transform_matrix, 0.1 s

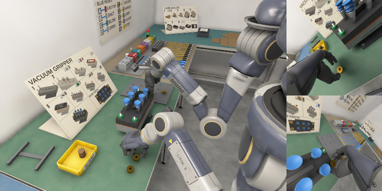R 450 -279 935, 0 0 -100, 56 -83 0, 20, tips 13 28 124, 24 63 125, 6 63 125, -10 42 56, -22 42 51. L 390 15 845, 0 0 -100, -100 0 0, 37, tips 15 -21 125, 24 -73 126, 6 -73 126, -10 -40 66, -22 -39 59. Base. Camera 194 401 1411, 32 -75 -57, -92 -40 0
right matrix: 0.825 0.564 0.004 0.450 0.564 -0.825 -0.002 -0.279 0.002 0.004 -1.000 0.935; gripper: 0.020; thumb: 0.013 0.028 0.124; index: 0.024 0.063 0.125; middle: 0.006 0.063 0.125; ring: -0.010 0.042 0.056; little: -0.022 0.042 0.051
left matrix: 0.004 -1.000 0.003 0.390 -1.000 -0.004 0.000 0.015 0.000 -0.003 -1.000 0.845; gripper: 0.037; thumb: 0.015 -0.021 0.125; index: 0.024 -0.073 0.126; middle: 0.006 -0.073 0.126; ring: -0.010 -0.040 0.066; little: -0.022 -0.039 0.059
base: 0.000 0.000 0.000

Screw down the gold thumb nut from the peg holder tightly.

right matrix: 0.825 0.565 0.003 0.450 0.565 -0.825 -0.002 -0.278 0.001 0.003 -1.000 0.936; gripper: 0.023; thumb: 0.013 0.026 0.124; index: 0.024 0.065 0.125; middle: 0.006 0.065 0.125; ring: -0.010 0.041 0.056; little: -0.021 0.041 0.051
left matrix: 0.004 -1.000 0.002 0.390 -1.000 -0.004 0.000 0.015 0.000 -0.002 -1.000 0.845; ring: -0.010 -0.040 0.065
